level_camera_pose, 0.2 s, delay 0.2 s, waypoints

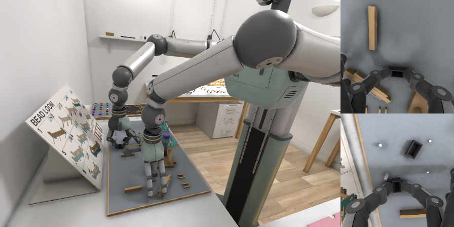R -195 428 642, 0 100 0, 94 0 33, 11, tips 0 -16 145, 23 91 138, 0 13 146, -23 90 138. L -34 427 466, 0 100 0, -35 0 94, 20, tips 0 20 145, 23 -88 140, 0 -18 147, -23 -88 140. Camera 456, 3 37 93, 100 -9 0
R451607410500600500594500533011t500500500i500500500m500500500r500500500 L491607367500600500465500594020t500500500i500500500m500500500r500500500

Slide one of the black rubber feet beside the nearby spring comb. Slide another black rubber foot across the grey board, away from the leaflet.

R451607410500600500594500534015t500498500i500499500m500501500r500499500 L491607367500600500465500594023t500501500m500499500r500499500
